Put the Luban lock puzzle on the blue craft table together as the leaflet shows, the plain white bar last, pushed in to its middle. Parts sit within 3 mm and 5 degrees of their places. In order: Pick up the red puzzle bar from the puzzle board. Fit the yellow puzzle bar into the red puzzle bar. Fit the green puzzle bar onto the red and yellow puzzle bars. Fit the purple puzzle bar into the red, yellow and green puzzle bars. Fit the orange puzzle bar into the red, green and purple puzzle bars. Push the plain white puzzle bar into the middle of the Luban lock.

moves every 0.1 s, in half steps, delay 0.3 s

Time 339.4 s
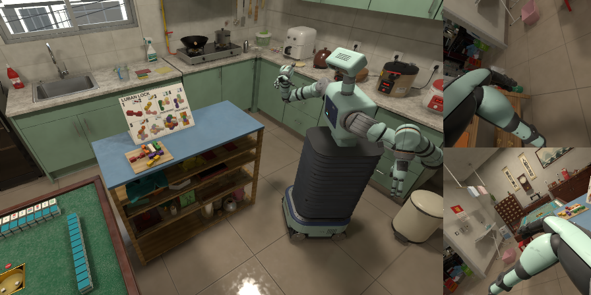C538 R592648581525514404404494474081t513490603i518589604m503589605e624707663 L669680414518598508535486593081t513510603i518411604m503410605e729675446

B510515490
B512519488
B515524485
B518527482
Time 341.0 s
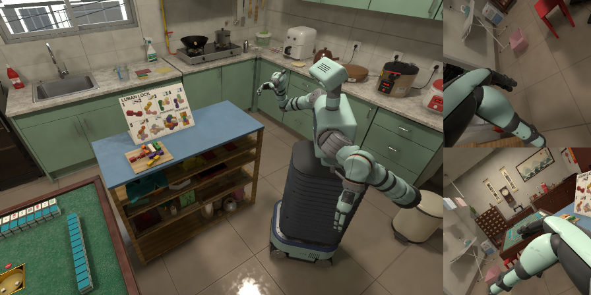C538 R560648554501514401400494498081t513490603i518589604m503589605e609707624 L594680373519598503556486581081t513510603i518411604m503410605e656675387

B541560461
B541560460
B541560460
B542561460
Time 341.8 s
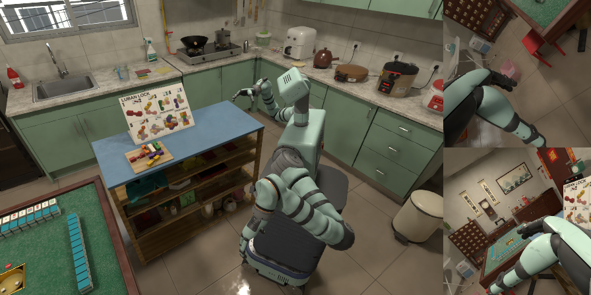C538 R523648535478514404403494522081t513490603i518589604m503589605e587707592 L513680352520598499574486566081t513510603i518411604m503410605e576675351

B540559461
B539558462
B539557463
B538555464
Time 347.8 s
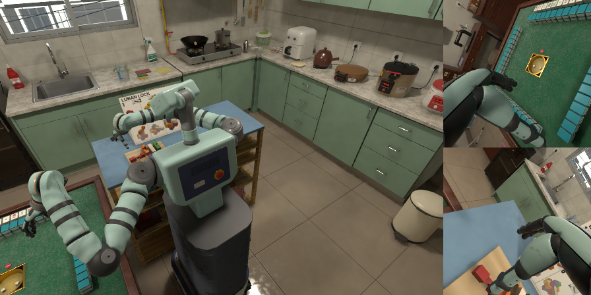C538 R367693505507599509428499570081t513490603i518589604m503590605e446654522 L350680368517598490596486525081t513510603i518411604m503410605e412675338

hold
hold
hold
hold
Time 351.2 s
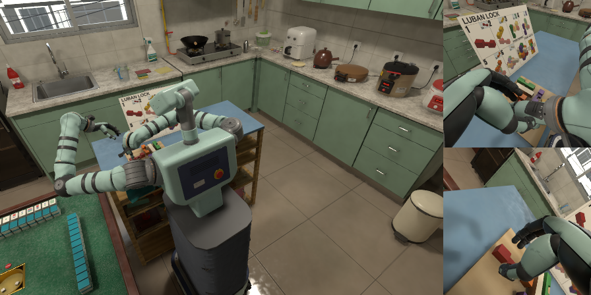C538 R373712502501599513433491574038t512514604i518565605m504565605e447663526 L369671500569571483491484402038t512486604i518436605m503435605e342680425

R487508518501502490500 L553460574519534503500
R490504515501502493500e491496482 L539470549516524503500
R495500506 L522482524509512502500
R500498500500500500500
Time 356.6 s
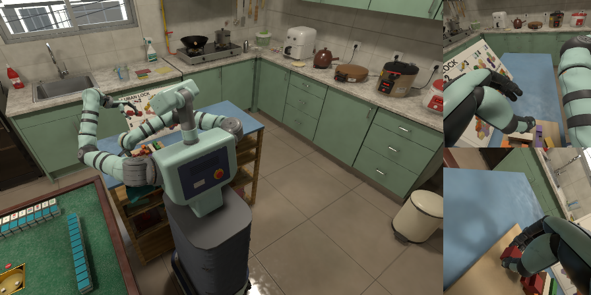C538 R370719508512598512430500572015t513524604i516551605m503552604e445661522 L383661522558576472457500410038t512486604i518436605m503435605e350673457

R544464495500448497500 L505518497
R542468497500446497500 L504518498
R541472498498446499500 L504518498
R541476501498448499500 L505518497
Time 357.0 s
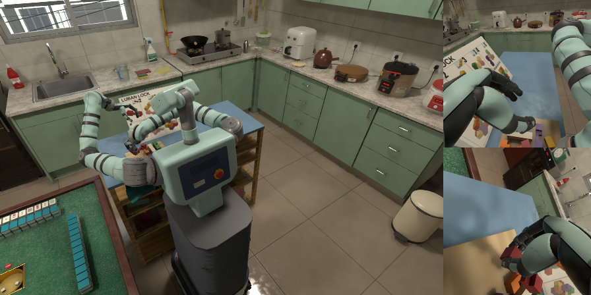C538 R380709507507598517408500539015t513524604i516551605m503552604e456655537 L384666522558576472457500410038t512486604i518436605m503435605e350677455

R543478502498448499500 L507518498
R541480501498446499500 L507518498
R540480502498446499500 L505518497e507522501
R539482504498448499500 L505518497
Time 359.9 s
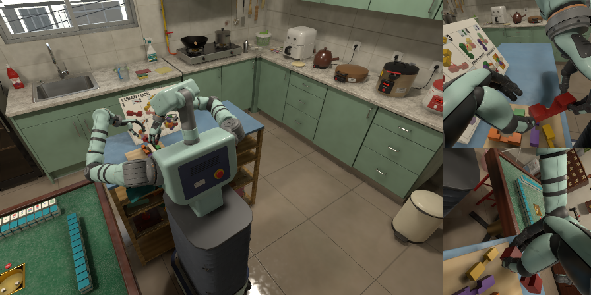C538 R410694509485599508459501409015t513524604i517551605m503552604e487665558 L388687520558577473458500409038t512486604i518436605m503435605e353693450

L522520490
L518518491
L514514493
hold
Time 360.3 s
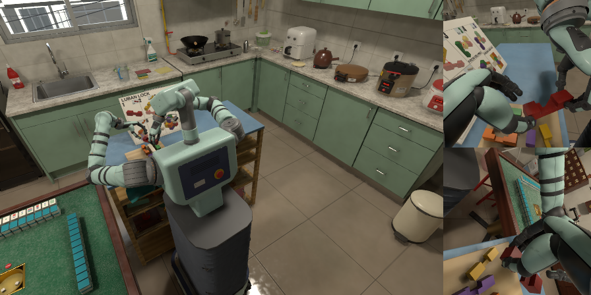C538 R410694509485599508459501409015t513524604i517551605m503552604e487665558 L391691518559576473458501409038t512486604i518436605m503435605e355699448

L504500498
hold
hold
Lt500498500i500503500m500502500
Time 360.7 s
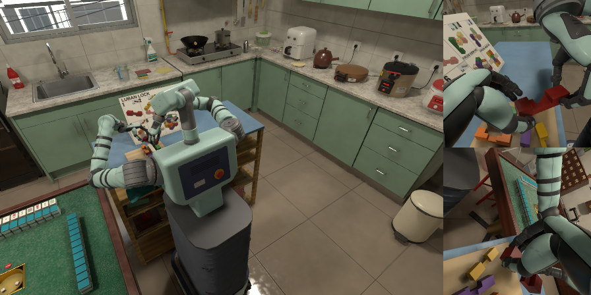C538 R410694509485599508459501409015t513524604i517551605m503552604e487665558 L393694517559576473458501409038t512486604i518436605m503435605e356701447

Lt500495500i500505500m500504500
Lm500504500
Lt500496500i500505500m500504500
Lt500497500i500505500m500504500
Lt500497500i500505500m500504500
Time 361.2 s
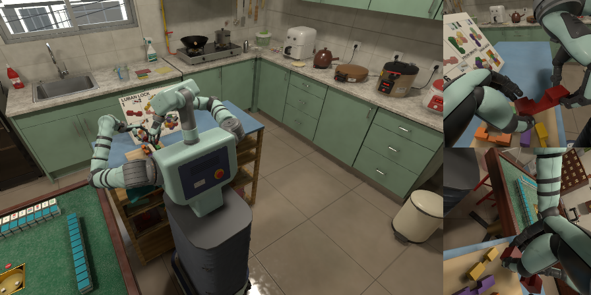C538 R410694509485599508459501409015t513524604i517551605m503552604e487665558 L393694517559576473458501409032t512483604i518439605m504438605e356701447

Lt500497500i500505500m500504500
Lt500497500i500505500m500504500
Lt500497500i500505500m500504500
Lt500501500i500500499m500504500
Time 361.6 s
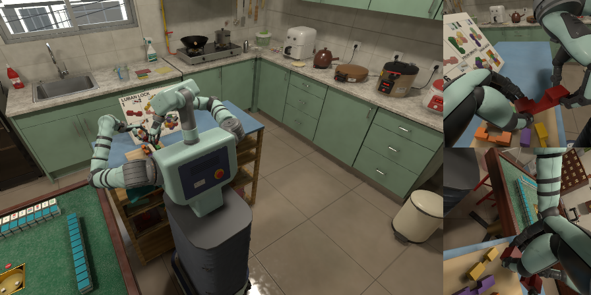C538 R410694509485599508459501409015t513524604i517551605m503552604e487665558 L393694517559576473458501409023t513480604i518445605m504443605e356701447

L504496498i500499499m500504500
Lt500499500i500502500m500499500
Lt501485497i500510498m500503499
Lt503472490i499519493m500507496
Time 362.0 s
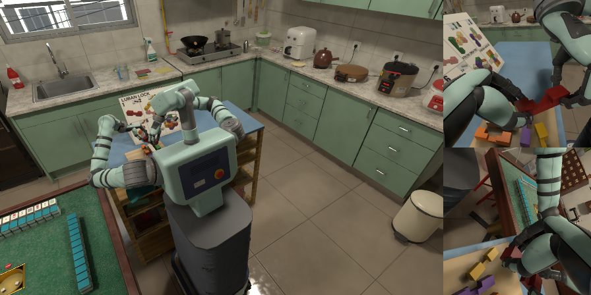C538 R410694509485599508459501409016t513524604i517551605m503552604e487665558 L393694517559576473458501409020t513480604i518447605m504447605e356701447

Lt504465484i499523489m500511495
Lt506467485i498523489
Lm501511495
hold
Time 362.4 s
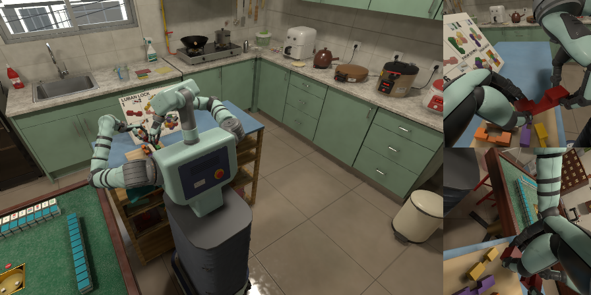C538 R410694509485599508459501409015t513524604i517551605m503552604e487665558 L394694517559576473458501409016t513477604i518448605m503448605e356701447

hold
hold
Lt504468485
hold
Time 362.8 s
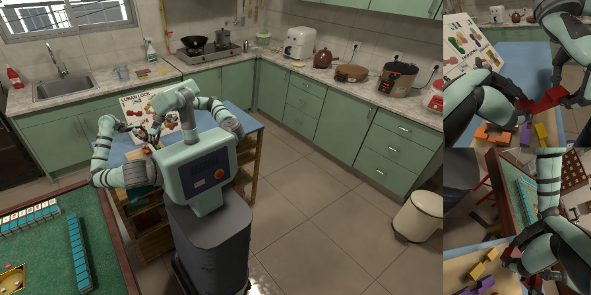C538 R410694509485599508459501409015t513524604i517551605m503552604e487665558 L394694517559576473458501409016t514476604i520449605m504448605e356701447

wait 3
R501496498498500499500t503517495i500488496m500495498
Rt499500500i500499500m500499500
Rt500499500i500501500m500501500
R503498500501500498500t500499500i500501500m500502500
Rt500499500i500502500m500502500
Rt500498500i500502500m500503500
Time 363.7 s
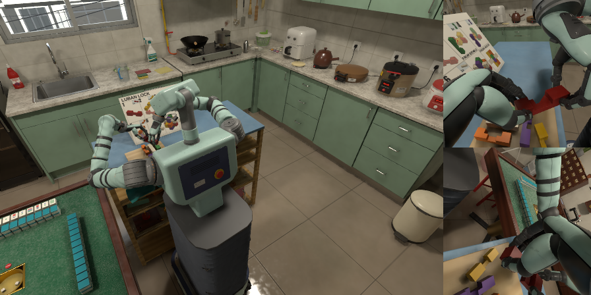C538 R410694509486599507459501409018t513522605i517552606m503553605e487665558 L394694517559576473458501409016t514476604i520449605m504448605e356701447

Rt500493499i500510499m500508500
Rt500493500i500511499m500509500
Ri501508499
Ri501503500m501504500
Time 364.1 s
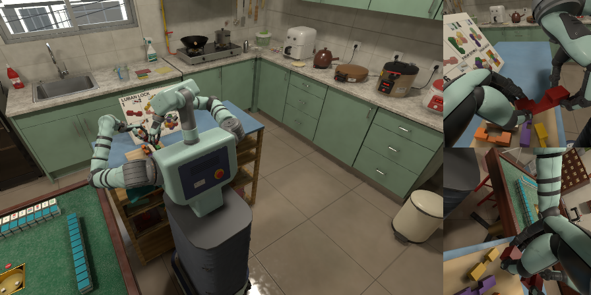C538 R410694509487599507459501409022t513520605i517555606m503555605e487665558 L394694517559576473458501409016t514476604i520449605m504448605e356701447

R501496498
R503490497
R504482498497500500500
R507468498
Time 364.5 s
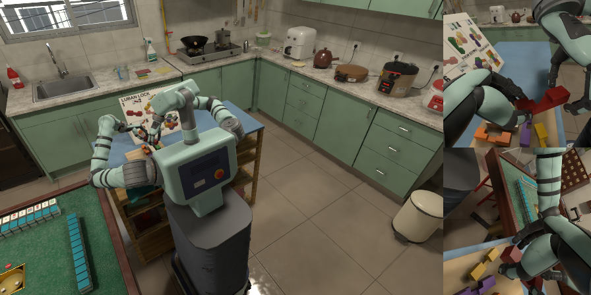C538 R410694509487599507459501409038t513514605i517565605m503564605e487665558 L394694517559576473458501409016t514476604i520449605m504448605e356701447

R508458497 L500496500
R505462494498510499500 L493498502500498500500
R499476492496522499500 L486500504500494500500
R495498490493536499500 L477500509500488500500
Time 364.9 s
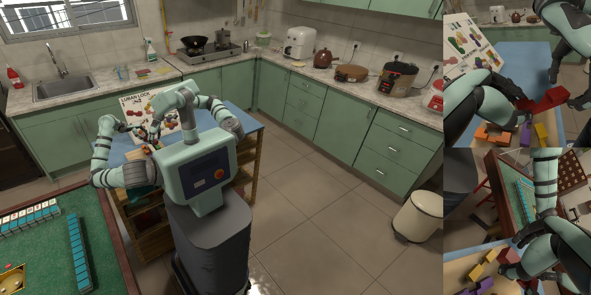C538 R410690509486599506459500409039t513513605i518565605m504565605e487663558 L394694517559576473458501409016t514476604i520449605m504448605e356701447

R492514491491546498500 L468500512500484500500
R489524491488550498500 L467498511500484500500
R489526491488550498500 L467498508500484500500
R489528491490550497500 L467498508499484502500
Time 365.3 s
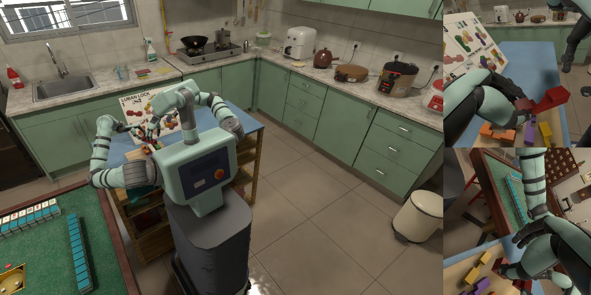C538 R410686507489599505441498419039t513513605i518565605m504565605e489658559 L389694519561576477463501407016t514476604i520449605m504448605e355701446

R487530491490550497500 L468496510499484502500
R487532491488550498500 L468496510500484500500e502502501
R488532492488550498500e487514497 L468496510500484500500
R488532492488550498500 L471496509500484500500
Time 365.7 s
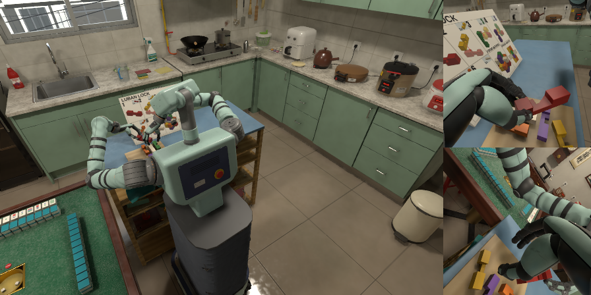C538 R407693505493600500415494448039t513513605i518565605m504565605e489657559 L381694522563576484475500403016t514476604i520449605m504448605e354700445

R488534492490552497500 L471496507500484500500
R488534492491552498500 L471494507500484500500
R485534493491550498500 L471494507499484502500
R487534491488550498500 L471496507499484502500
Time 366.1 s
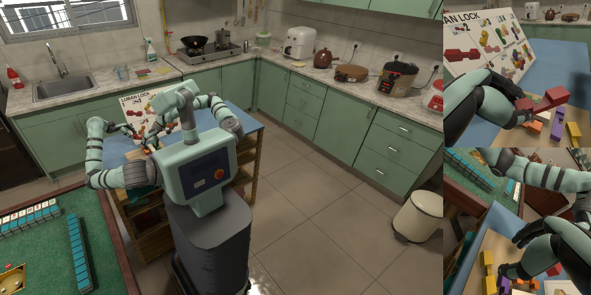C538 R404700504494600495402493479039t513513605i518565605m504565605e486659558 L375694524565576490485500401016t514476604i520449605m504448605e354700444

R488534492488552498500 L469496508500484500500
R490532494490550497500 L472496508500484500500
R490528494491546498500 L475496508500486500500
R492520494493534499500 L482496506500490500500
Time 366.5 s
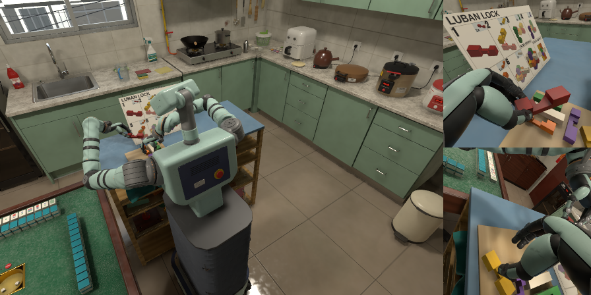C538 R400708502493599489402495518039t513513605i518565605m504565605e479661555 L368694526565576498497499400016t514476604i520449605m504448605e353699443

R497510495496520499500 L492496503500494503500
R501504498498510499500 L499496502
hold
hold
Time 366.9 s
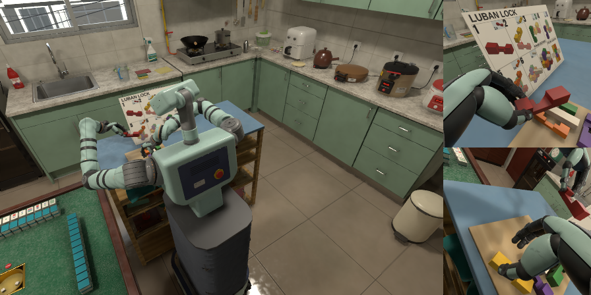C538 R397715501491598485414500551039t513513605i518565605m504565605e471664551 L361694528566575504508499400016t514476604i520449605m504448605e352698443

R501514498
R503530497502500501500
R503534497
R503532497
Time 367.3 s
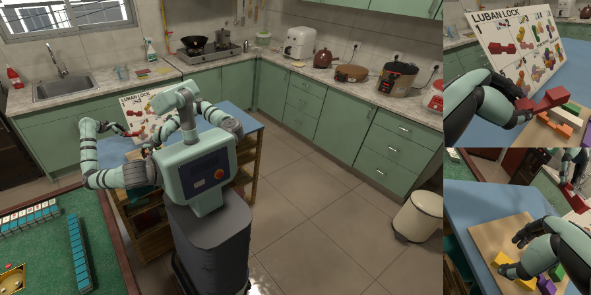C538 R397716501491598485415501553039t513513605i518565605m504565605e471665550 L361694528565576505509499400016t514476604i520449605m504448605e352698443

R503524497
R501514498
hold
R503500500
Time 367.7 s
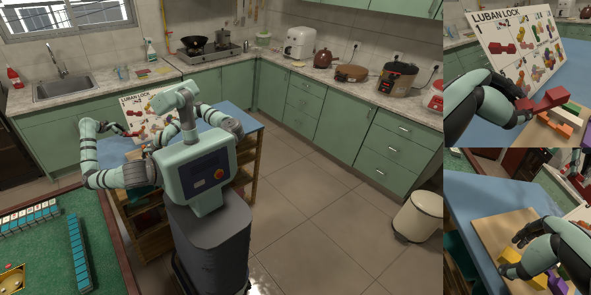C538 R397724500491598485415500553039t513513605i518565605m504565605e470670550 L361694528565576505509499400016t514476604i520449605m504448605e352698443

hold
hold
Rt500504500i500497500m500498500
Rt500506500i500495500m500496500
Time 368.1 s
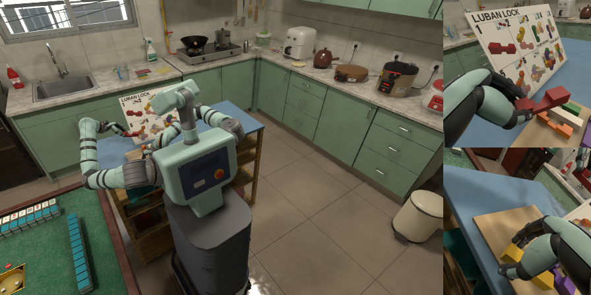C538 R397726500491598485415500553039t513513605i518565605m504565605e470671549 L361694528565576505509499400016t514476604i520449605m504448605e352698443

Rt500506500i500495500m500496500
Rt500505500i500495500m500496500
Rt500504500i500495500m500496500
Rt499504500i500495500m500496500
Rt499504500i500495500m500496500
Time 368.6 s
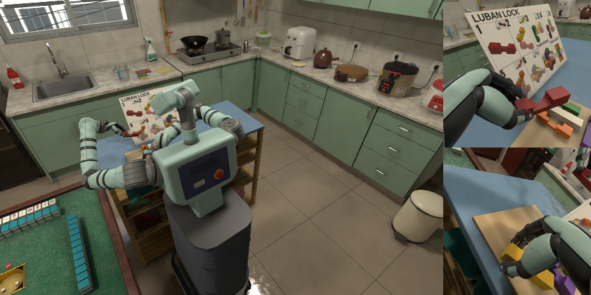C538 R397726500491598485415500553029t513519605i518560605m504561605e470671549 L361694528565576505509499400016t514476604i520449605m504448605e352698443

Rt500504500i500495500m500496500
Rt500499500i500499500m500496500
Rm500496500
Rt501508498i500494498m500499499
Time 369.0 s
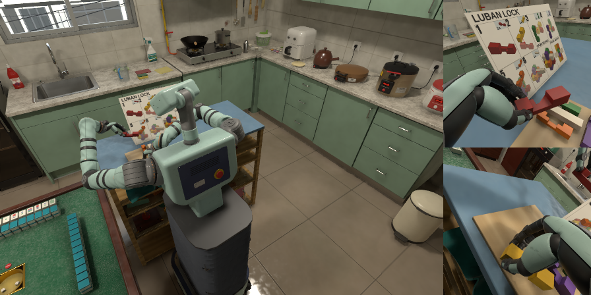C538 R397726500491598485415500553020t513523605i518555606m504556605e470671549 L361694528565576505509499400016t514476604i520449605m504448605e352698443

Rt502523492i499486495m500496498
Rt504534485i499479491m500492496
Rt506535483i499477490m500489496
Ri499476489m500489495
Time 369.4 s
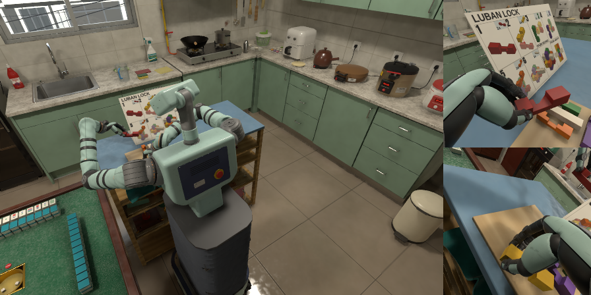C538 R397726500491598485415500553018t513523605i518553605m504554605e470671549 L361694528565576505509499400016t514476604i520449605m504448605e352698443

hold
hold
hold
hold
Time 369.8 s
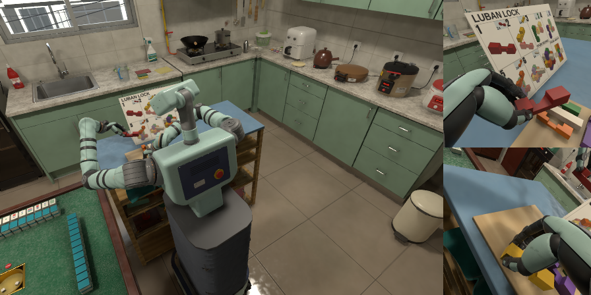C538 R397726500491598485415500553016t514525604i518553605m503554605e470671549 L361694528565576505509499400016t514476604i520449605m504448605e352698443

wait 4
R504482498
R503466500500498500500
R497444503500490500500 L500500500
R494422508501480498500 L499506502
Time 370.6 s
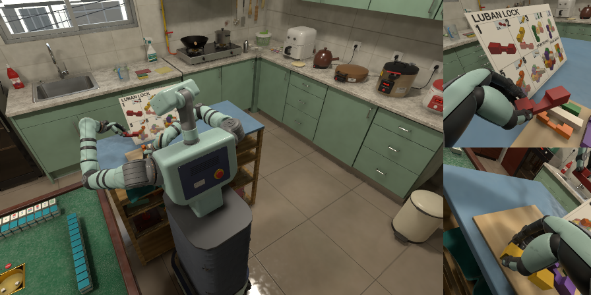C538 R397724500491598485415500553016t514525604i519553605m503554605e470670550 L361694528565576505509499400016t514476604i520449605m504448605e352698443

R483406517501468498500 L499512502
R472400526503460500500 L496514502
R460400534503460500500 L495512503
R452406541502462501500 L496508505
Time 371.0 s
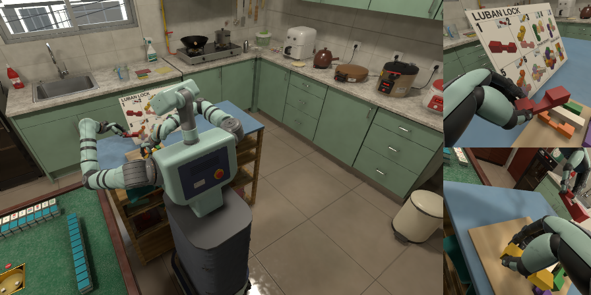C538 R394709502494599485408500540016t514525604i519553605m503554605e473661552 L360696529565576505509499400016t514476604i520449605m504448605e353699443

R444416547500462503500 L500500503
R439426550499464504500 L504490498500500500500
R444442550499470504500 L511478493e500498506
R455460543499476504500 L515472492
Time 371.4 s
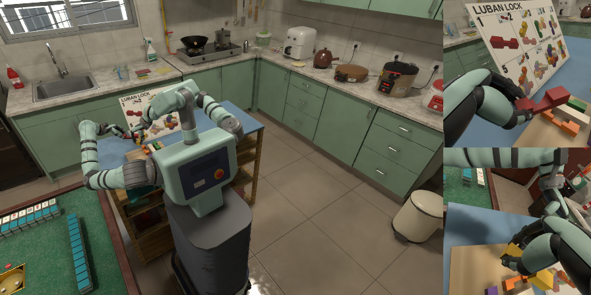C538 R384689511498599485401500511016t514525604i519553605m503554604e473654551 L359698530565576505508499400016t514476604i520449605m504448605e353700443

R474478528499486504500 L514478493
R491490511
L506494500
R504498498502500501500
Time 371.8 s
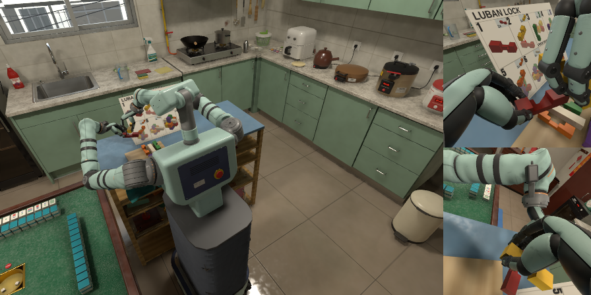C538 R373680520499598482400498493016t514525604i519553605m503554604e467655547 L361694528565576505509499400016t514476604i520449605m504448605e352699443

hold
hold
R503510500502500501500
R506526500503500503500
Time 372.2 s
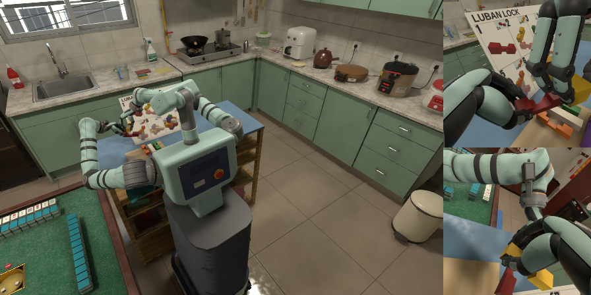C538 R373680521498599483400497493016t514525604i519553605m503554604e467655547 L361694528565576505508499400016t514476604i520449605m504448605e352699443

R506530500
R504526501502500501500
R504518498
R504508498
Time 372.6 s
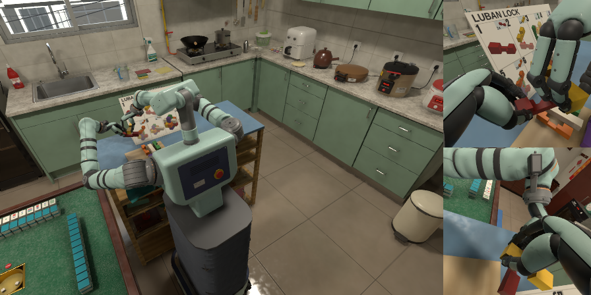C538 R373684521497599484400496493016t514525604i519553605m503554604e467657547 L361694528565576505508499400016t514476604i520449605m504448605e353699443

hold
hold
hold
R503498500501500498500
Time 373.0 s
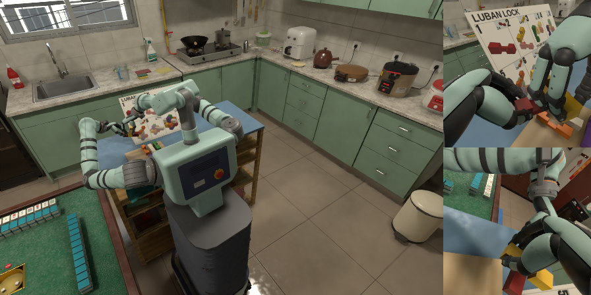C538 R373688521497599485400496493016t514525604i519553605m503554604e468660548 L361694528565576505508499400016t514476604i520449605m504448605e352699443

hold
R503500500
R503504500
R504506498
R504506498
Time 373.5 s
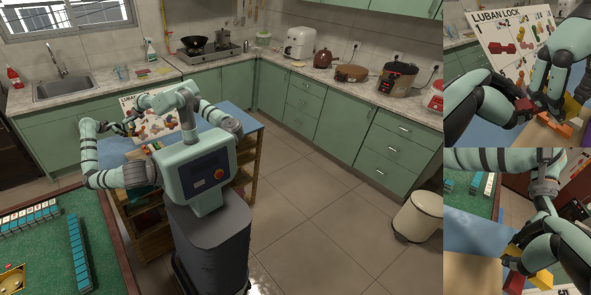C538 R373688521498599485400497493016t514525604i519553605m503554604e467660548 L361694528565576505508499400016t514476604i520449605m504448605e352699443

R506506500
R506504500
R506502500
hold
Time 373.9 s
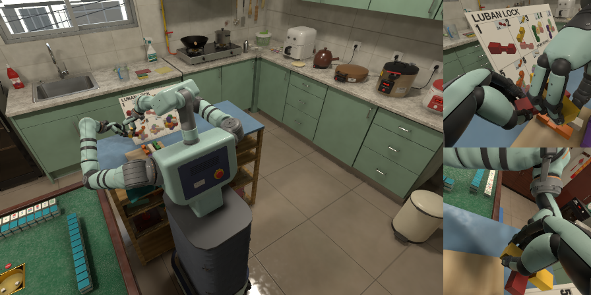C538 R373691521498599485400497493015t514525604i519553605m503554604e468661548 L361694528565576505508499400016t514476604i520449605m504448605e352699443

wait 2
Rt502518494i498487496m500495498
R503496500498500499500t501500500i500499500m500499500
Rt500499500i500501500m500501500
Rt500499500i500501500m500501500
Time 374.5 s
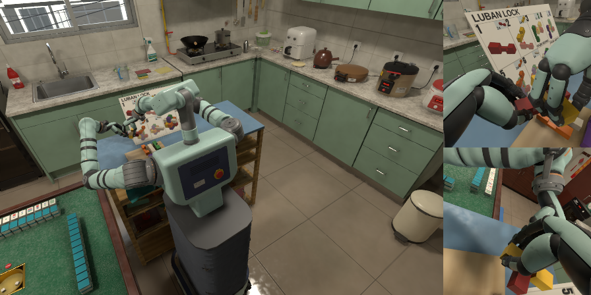C538 R373691521498599485400497493016t514525604i519553605m503554604e468661548 L361694528565576505508499400016t514476604i520449605m504448605e352699443

R504498498t500499500i500502500m500502500
Rt500498500i500502500m500503500
Rt500493499i500507499m500507500
Rt499494499i499506499m500506500
